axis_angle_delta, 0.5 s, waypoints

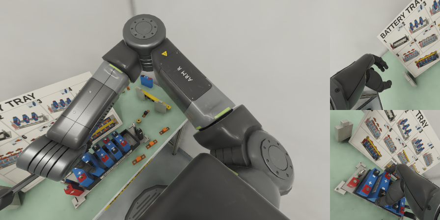R 361 56 106, -7 -8 -99, 99 13 -8, 91, tips 15 -3 124, 24 104 125, 6 101 125, -10 43 55, -22 42 51. L 456 341 216, 0 0 -100, -100 0 0, 36, tips 15 -21 124, 24 -72 125, 6 -72 126, -10 -40 66, -21 -39 59. Base. Head -42 45. Camera 84 -52 532, 48 -47 -74, -67 -74 5

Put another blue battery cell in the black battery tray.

right position: 0.3 0.4 -0.3; rotation: -0.16 -0.29 0.94 3.1; gripper: 7.7; thumb: 0.3 4.5 -0.4; index: -0.1 -2.2 0.4; middle: -0.1 -2.2 -0.1; ring: 0.0 0.0 0.0; little: 0.0 0.0 0.0
left position: -0.1 0.0 0.0; rotation: 0.78 -0.63 -0.03 0.1; thumb: 0.0 0.0 0.0; index: 0.0 0.0 0.1; middle: 0.0 0.0 0.0; ring: 0.0 0.0 0.0; little: 0.1 0.0 0.0
base: 0.0 0.0 0.0
head: 0.2 0.0
